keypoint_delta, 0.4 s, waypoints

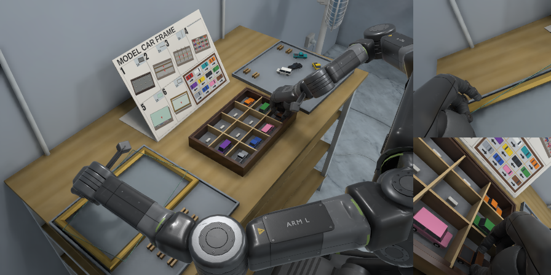R 243 835 941, 6 99 13, -78 -3 62, 5, tips 15 34 124, 16 62 125, 6 45 63, -10 43 55, -22 42 51. L -281 773 580, 18 95 26, 82 0 -57, 55, tips 15 1 124, 15 -94 125, 6 -44 74, -10 -40 66, -22 -39 60. Base. Camera 868, -1 71 71, 100 1 0

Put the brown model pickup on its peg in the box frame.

R500501500504500497497499503t500498500i500501500m500500500r500499500l501499501 L500500500497499503504499498t500500500i500500500m500500499r500500500l500499500 B500500500
